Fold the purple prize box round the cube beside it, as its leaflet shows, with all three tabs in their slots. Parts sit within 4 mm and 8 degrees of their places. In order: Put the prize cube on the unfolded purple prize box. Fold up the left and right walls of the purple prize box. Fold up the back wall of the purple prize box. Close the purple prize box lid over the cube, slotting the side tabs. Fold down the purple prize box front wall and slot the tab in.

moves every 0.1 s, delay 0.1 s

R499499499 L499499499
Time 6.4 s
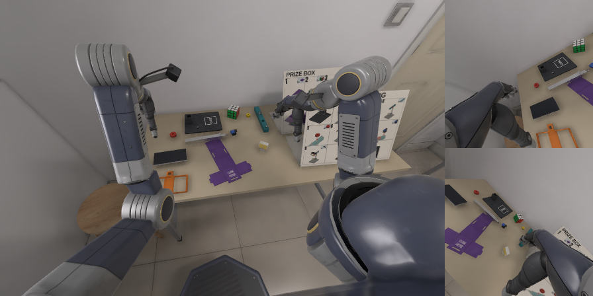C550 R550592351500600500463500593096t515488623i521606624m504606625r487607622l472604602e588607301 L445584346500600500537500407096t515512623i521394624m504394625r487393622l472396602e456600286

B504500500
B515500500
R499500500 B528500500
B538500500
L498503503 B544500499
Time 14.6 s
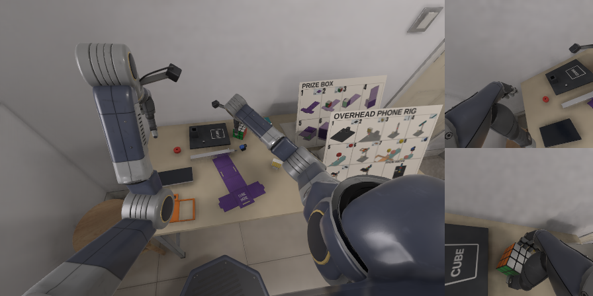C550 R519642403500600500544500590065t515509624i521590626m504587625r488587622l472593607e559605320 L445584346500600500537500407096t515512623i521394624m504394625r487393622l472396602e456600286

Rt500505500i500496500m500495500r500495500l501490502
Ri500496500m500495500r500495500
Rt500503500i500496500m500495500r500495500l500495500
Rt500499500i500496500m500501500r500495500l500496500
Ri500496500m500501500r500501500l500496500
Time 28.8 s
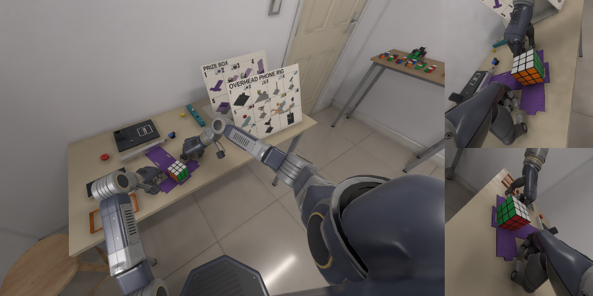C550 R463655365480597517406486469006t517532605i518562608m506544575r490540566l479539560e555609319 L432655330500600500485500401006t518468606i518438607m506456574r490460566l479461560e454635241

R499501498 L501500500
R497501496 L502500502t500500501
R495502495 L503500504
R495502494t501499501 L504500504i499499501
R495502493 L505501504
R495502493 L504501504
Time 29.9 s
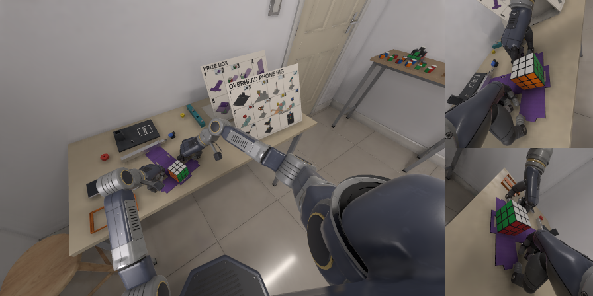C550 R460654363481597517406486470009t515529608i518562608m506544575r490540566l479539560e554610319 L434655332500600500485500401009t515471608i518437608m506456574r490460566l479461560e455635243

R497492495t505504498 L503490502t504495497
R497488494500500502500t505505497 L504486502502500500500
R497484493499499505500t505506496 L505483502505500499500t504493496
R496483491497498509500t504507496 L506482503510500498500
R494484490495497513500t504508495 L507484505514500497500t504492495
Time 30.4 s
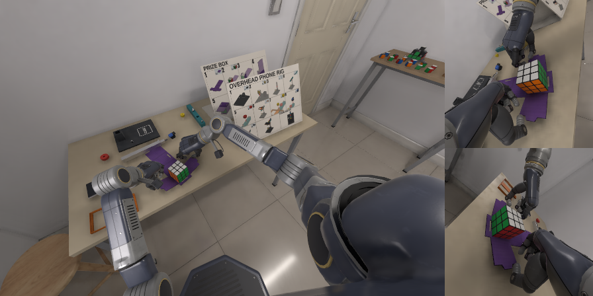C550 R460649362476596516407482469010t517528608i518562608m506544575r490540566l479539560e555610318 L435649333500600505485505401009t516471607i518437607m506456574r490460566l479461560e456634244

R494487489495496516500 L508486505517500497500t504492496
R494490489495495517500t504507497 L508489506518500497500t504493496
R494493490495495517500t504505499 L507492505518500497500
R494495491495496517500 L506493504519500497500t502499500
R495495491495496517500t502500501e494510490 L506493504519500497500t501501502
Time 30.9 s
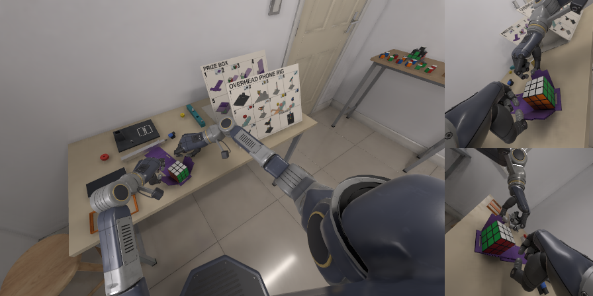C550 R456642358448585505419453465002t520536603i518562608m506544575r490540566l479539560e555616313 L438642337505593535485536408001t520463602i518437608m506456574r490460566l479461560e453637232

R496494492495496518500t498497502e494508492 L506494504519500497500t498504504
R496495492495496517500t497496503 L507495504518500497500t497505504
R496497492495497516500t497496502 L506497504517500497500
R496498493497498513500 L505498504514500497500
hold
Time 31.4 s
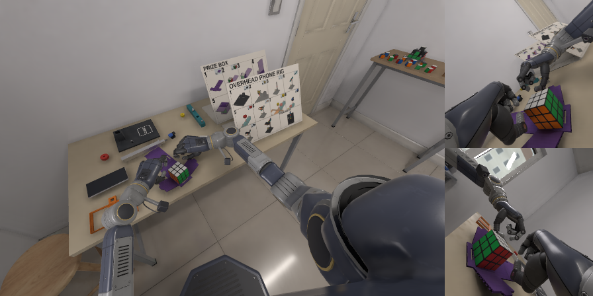C550 R453639353424565494440427466005t518533606i518562608m506544575r490540566l479539560e551621308 L442639341510577563488564424006t518468606i518437608m506456574r490460566l479461560e448638217

R502501501499499503500 L499502497503500499500
R507505506498498504500 L495505492504500499500
R510507510499498504500 L490508487505500499500
R512506513500500501500 L486507485502500500500
R514501515501501497500 L485501483498500501500
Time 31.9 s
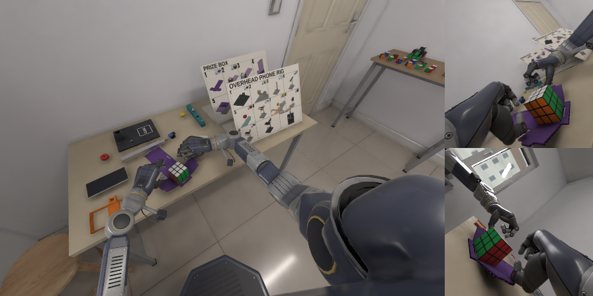C550 R456641356420559491447422466006t518532606i518562608m506544575r490540566l479539560e548620309 L439642338511571569489570430006t518468606i518437608m506456574r490460566l479461560e445637211

R517493518502501494500 L484492481494500501500
R515490516502501493500 L486490483493500501500
R508494508501501496500 L492495491
hold
hold
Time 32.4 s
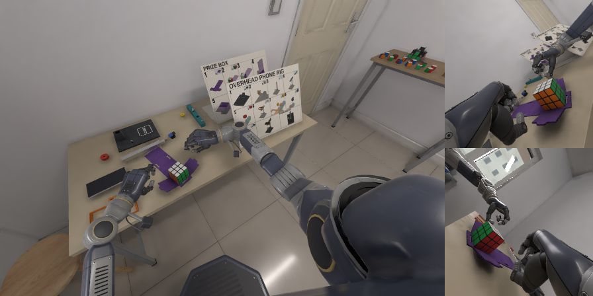C550 R462639364424565493441427466006t518532606i518562608m506544575r490540566l479539560e550616313 L433640330510576564488565425006t518468606i518437607m506456574r490460566l479461560e444637207

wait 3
R500499498 L500499499
hold
hold
R501500501501504493500 L499501497492498501500
R501502502502507486500e515498498 L497503494484496501500
R502504502503508484500 L496505494482494502500
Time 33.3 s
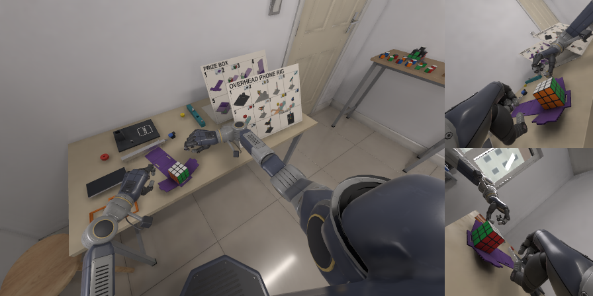C550 R462640364427568495437430467006t518532606i518562608m506544575r490540566l479539560e552617312 L433640330509579560488561422006t518468606i518437607m506456574r490460566l479461560e445637208

R501507502503508484500 L497507495482494502500
R500509500503508483500 L498509497482494502500
R499510500503508483500 L498511498482494502500
R498512499503508484500 L500513499481495502500
R497514498503507483500 L502515501481497501500
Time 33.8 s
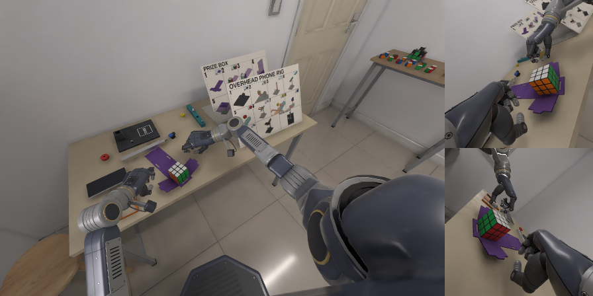C550 R463645365452587509414455475006t518532606i518562608m506544575r490540566l479539560e558616312 L431646327502595531497531405006t518468606i518437607m506456574r490460566l479461560e449638221

R497516497503505482500 L503518503481499501500
R495517495503504483500e497488513 L504518504483500501500
R492513490502502489500e497493508 L507512507489500500500
R490505487501500497500e497500501 L510505510497500500500e509496515
R491497487500499503500e499504496 L510498510503500500500e506497505
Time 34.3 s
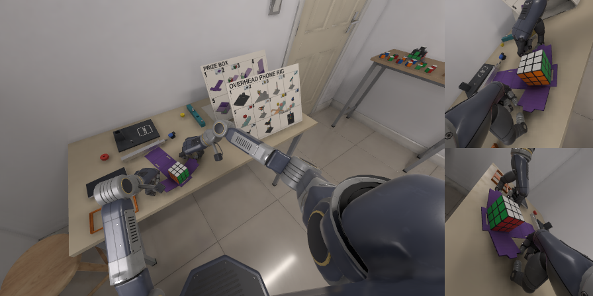C550 R462654364480597517403483482006t518532606i518562608m506544575r490540566l479539560e558611316 L433654328500600500500500400006t518468606i518437607m506456574r490460566l479461560e455636237

R492492488499499507500 L509492509507500500500
R494487491498498512500 L506487506512500500500
R496485493498497516500 L505484504517500500500
R497485494497496518500 L504485503519500500500
R497487494497496519500 L505487503520500500500
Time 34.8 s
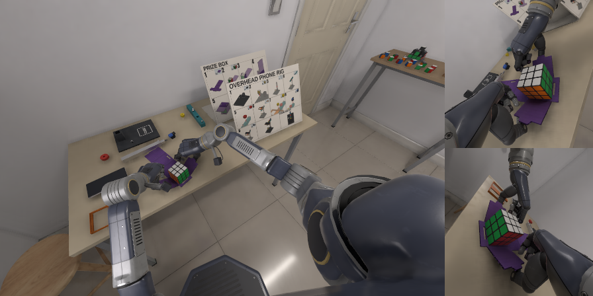C550 R457649358464592514408467479006t518532606i518562608m506544575r490540566l479539560e558616312 L437650334500599517500517401006t518468607i518437607m506456574r490460566l479461560e455637232

R497489494497496519500 L505489503520500500500
R497491493497496518500 L505490503519500499500
R496491492498496518500 L505491503519500499500
R496492492498496518500 L506492504519500500500
R495494491497497517500 L508493506518500500500
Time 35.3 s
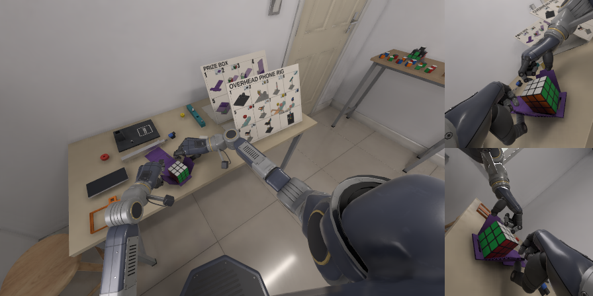C550 R454643355434575505427437475007t518532606i518562608m506544575r490540566l479539560e555623304 L439643337500586551500551414006t517468607i518437608m506456574r490460566l479461560e447638216

R494495490497497515500 L508494507516500499500
R496497493499498509500e496502498 L505496504510500500500
R500499498 L501498500t500499499
R506502506500500501500 L494503492501500500500
R512506513500499501500 L488506485502500500500
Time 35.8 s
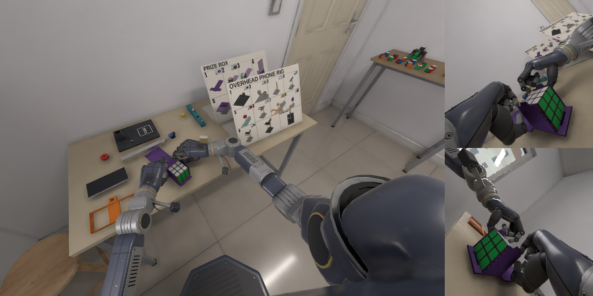C550 R452640352419559500443422475007t517532606i518562608m506544575r490540566l479539560e552626301 L442641340500573568499568427006t517468607i518437608m506456574r490460566l479461560e443637211

R515507516500498500500 L485507481500502500500
R516504517501496497500 L485505480498504500500
R516495515503493494500 L486495481496508500500e469492487
R515486512503491493500 L489486483495511500500
R510488507502493495500 L495487489497508500500
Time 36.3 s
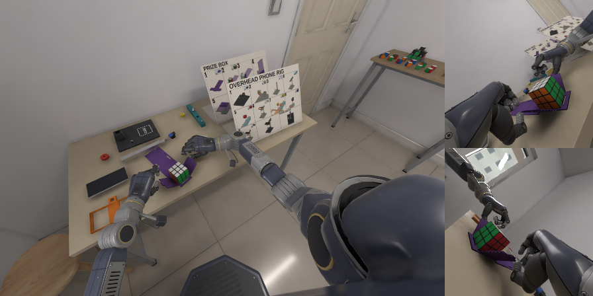C550 R460642360421561496442424470006t518532606i518562608m506544575r490540566l479539560e551620309 L435643331504575566495567426006t517468606i518437607m506456574r490460566l479461560e432634201

L498495495499503500500t500501500
L500499499
hold
hold
Rt500497504i499505505m500500503
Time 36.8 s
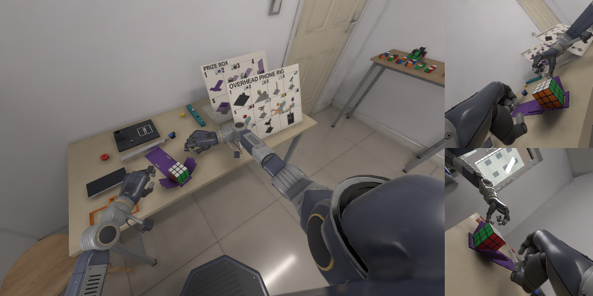C550 R462639362424565492441427465006t518532606i518562608m506544575r490540566l479539560e552616313 L433639329509576564489564424006t517468606i518437607m506456574r490460566l479461560e427633201

Rt500487514i499517515m499501519
Rt499471518i500531516m498522541
Rt497463511i506535508m498552544
Rt499473503i506521501m499552527
Rt499485499i505510499m502534508
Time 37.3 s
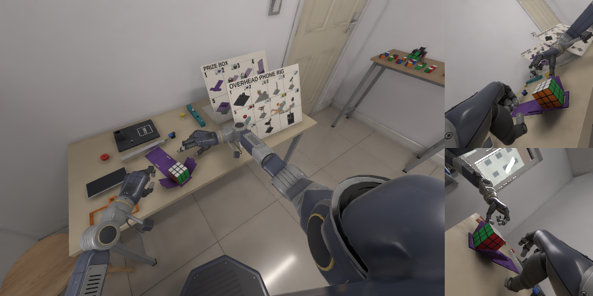C550 R462639362424565492441427465077t516498625i520599625m504579623r490540566l479539560e552616313 L433640329509576564489564424006t517469606i518437607m506456574r490460566l479461560e427633201

Rt500494499i502504500m502517500
Rm502510500
Ri501501500
Lt501500501i500500501
Lt512494503i499493505m500501504r500500501
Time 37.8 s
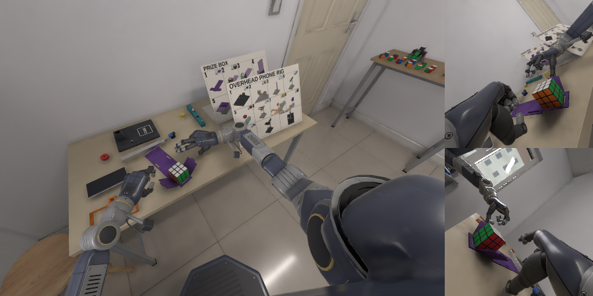C550 R462639362424565492441427465096t516488623i524605625m506606626r490540566l479539560e552616313 L433640329509576564489564424006t517469606i518437608m506456574r490460566l479461560e427633201

Lt534478500i497463510m498491530r499500517l500501504
Lt544461489i502438501m496448551r496473548l496492529
Lt534450475i508438487m498404530r493421545l487458543
Lt507449468i508459480m500407497r493403513l479424523
Lt494465474i507482486r496427482l485427494
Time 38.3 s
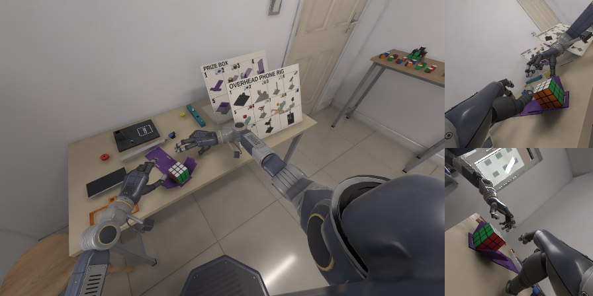C550 R462639362424565492441427465096t516488623i524606624m507606626r490540566l479539560e552616313 L433640329509577564489564424032t569423592i521369608m503383625r485407622l468437602e427633201

Lt491483487i504492493m501484488l495459481
Lt493495498m501492492r500490490l501488489
R502499498499501500500 L500499497t494499502i501499499r500496496l501497496
R509496494495506500500 L498499489496500502500t496499501m500496496
R516493489490510501500 L496498480493501505500t498499500l500499499
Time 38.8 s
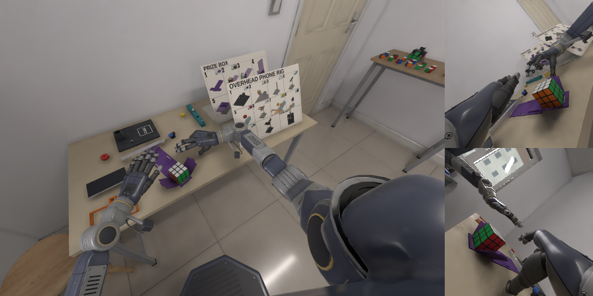C550 R463639362424565492440427467096t516488623i524606624m507606626r490540566l479539560e552617312 L433640328509577563489564424030t556397575i527357597m505347603r482355597l460378586e427632200

R519490487487512502500e521520468 L496497476492502506500
R518490487487513503500e518518466 L496497477492502506500
R517492487487513503500 L496498479492501505500
R515494488487512502500 L496499480492501505500
R514495488487512502500 L495499481492502506500t501500500
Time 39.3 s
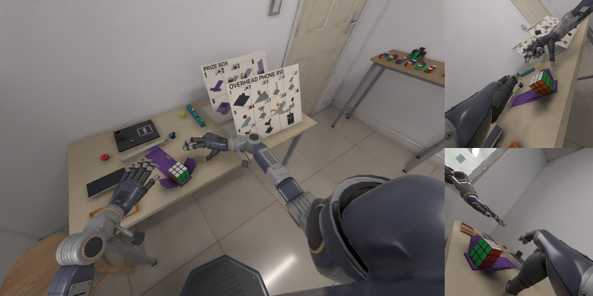C550 R472635356421561496439421500096t516488623i524606624m507606626r490540566l479539560e562627295 L431639316502586551481550416029t556396574i527357597m504346602r482355597l460377585e425630194

R512496488487512502500 L495498483492502506500
R511498490487512502500 L496499485492502505500t499500500
R509499490486512502500 L496499487492501505500t497499500
R507501489486513502500 L496499489492501506500t496499500
R506501489487513502500 L496499489492502506500t499500500
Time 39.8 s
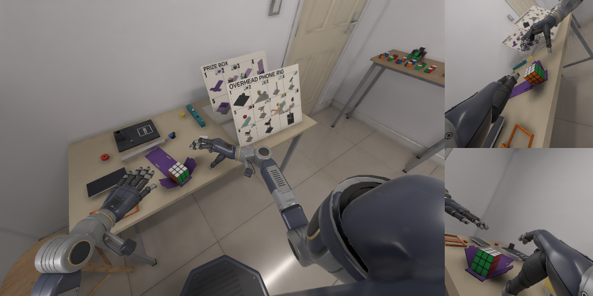C550 R478633350418557500446423534096t516488623i524606624m507606626r490540566l479539560e559635275 L428639307494593537474535410029t555396574i527356597m504346602r482355597l460377585e423629193

R506502489487512502500 L495500488492502506500
R505502488487512502500 L495501489492501505500
R504503488487512502500 L495501490492501505500t501500500
R503504488487512502500 L496501490492501506500
R501505487487512502500 L497501491492502506500
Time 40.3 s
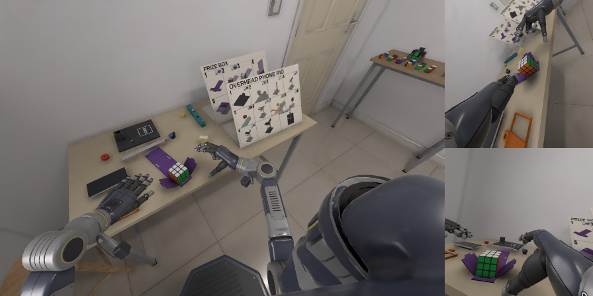C550 R481635345416554506461434564096t516488623i524606624m507606626r490540566l479539560e541638254 L425640301485596523469518407029t555396574i527356597m504346602r482355597l460377585e422630197

R501505488487513502500 L497501492492502506500
R501505489487513501500 L498501493492501506500
R499505490487512501500e468484476 L498502494492501506500e490501515
R498505491487512502500 L499502496492501505500e488500516
R498505492487512502500 L499502498492501505500e488499516
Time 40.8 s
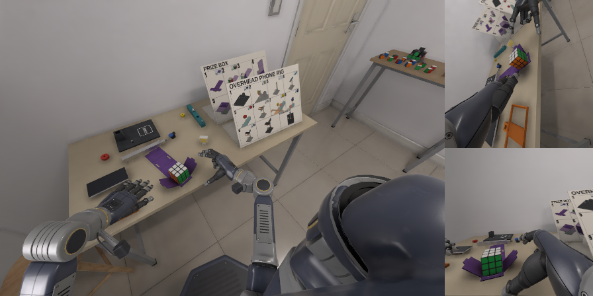C550 R481638339417554513482452586096t516488623i524606624m507606626r490540566l479539560e520630237 L423640297475596509465499406029t555396574i527356597m504346602r482355597l460377585e418630203

R498505494487512502500 L500502499494501504500
R498505495487512502500 L501503499496501503500
R497505496487513502500 L502503500
R497506496487513502500 L502504500
R497507496487513502500 L502505501
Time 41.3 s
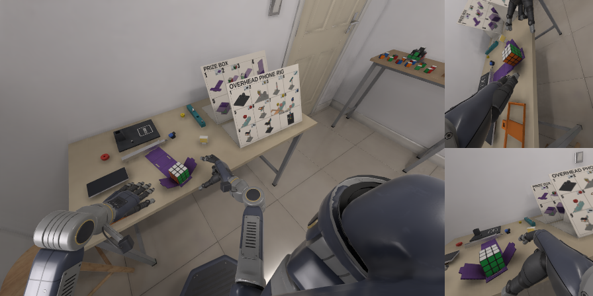C550 R479641337418555519505475597096t516488623i524606624m507606626r490540566l479539560e508620228 L423642297470595501464490407029t555396574i527356597m504346602r482355597l460377585e414630209

R497507496487512502500e470472494 L502506501
R497506496487512502500 L503506502
R495506498488512501500e476473498 L504506503
R488507502492508501500e489486500 L506507505
R483508508496503501500e494497505 L509508507
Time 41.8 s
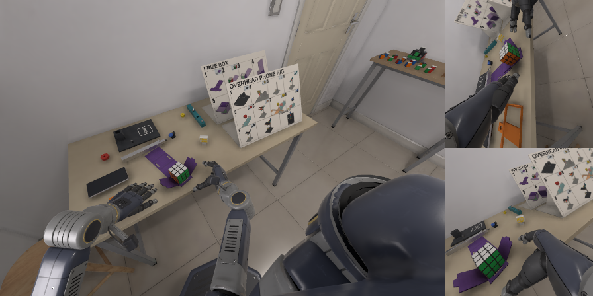C550 R477645336421557524528498596096t516488623i524606624m507606626r490540566l479539560e494605224 L424646298470595501464490407029t555396574i527356597m504346602r482355597l460377585e416630208

R480506512e499505508 L510508509
R480504514e499507509 L509506509
R487502508e499503506 L505503505
Re499501502
R501499499 L501499499
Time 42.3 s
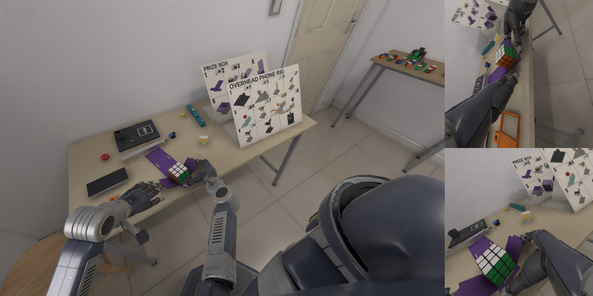C550 R467648341421557523529500596096t516488623i524606624m507606626r490540566l479539560e492606228 L427649302470595501464490407029t555396574i527356597m504346602r482355597l460377585e418632211

hold
hold
R501500500
L501500500
R502501501 L502499501
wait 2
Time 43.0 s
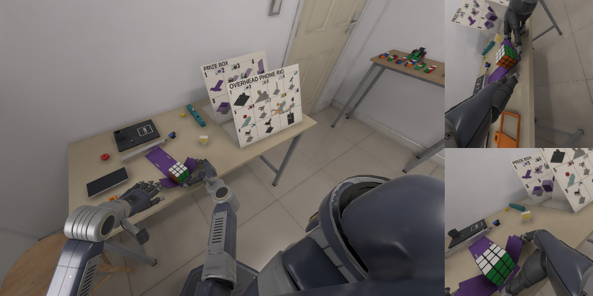C550 R467648341421557524529500596096t516488623i524606624m507606626r490540566l479539560e492606228 L427649302470595501464490407029t555396574i527356597m504346602r482355597l460377585e418632212

L500500499
R501499499
Le509503500
Le523508501
Le532511503
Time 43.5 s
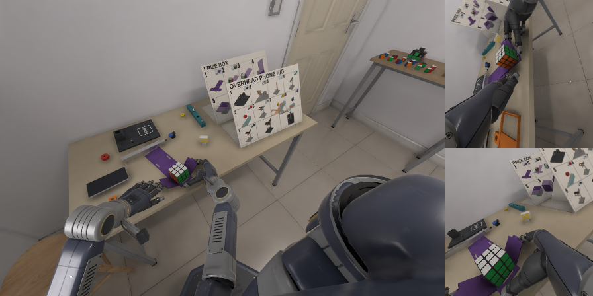C550 R468648341421557524529500596096t516488623i524606624m507606626r490540566l479539560e492607228 L427649302470595501464490407029t555396574i527356597m504346602r482355597l460377585e419632211

Le534510505
Le535508506
Le535506507
Le534505507
Re507506498 Le523503506
